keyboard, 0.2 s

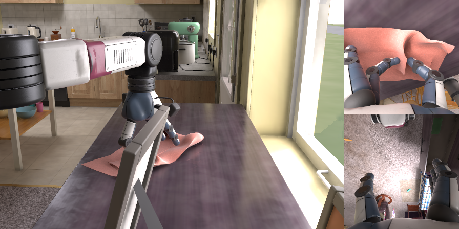R -748 153 184, 0 100 0, 100 0 -4, 126, tips 0 -75 145, 23 74 147, 0 74 147, -23 74 147. L -65 314 768, 0 100 0, -63 0 -78, 14, tips 0 21 142, 23 -95 135, 0 -11 141, -23 -97 134. Camera 1382, 0 28 96, 100 -1 0

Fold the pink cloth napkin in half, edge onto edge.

L> d2 f2 w2 x5 thumb 0 1 1 index 0 4 3 middle 0 -4 3 ring 0 4 3
